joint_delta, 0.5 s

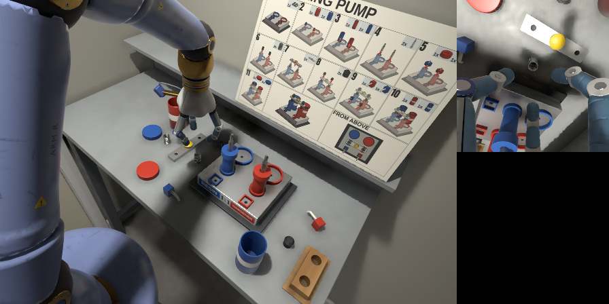R joints -15 25 -6 102 3 54 18, 509 83 108, 0 0 -100, 98 -18 0, 54, tips 0 -35 146, 30 17 146, -30 17 146. Torso joints 530. Base. Camera 105 -231 589, 61 32 -73, 54 -84 8

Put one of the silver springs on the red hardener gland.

R505547505527507425494501i500501500m500500500
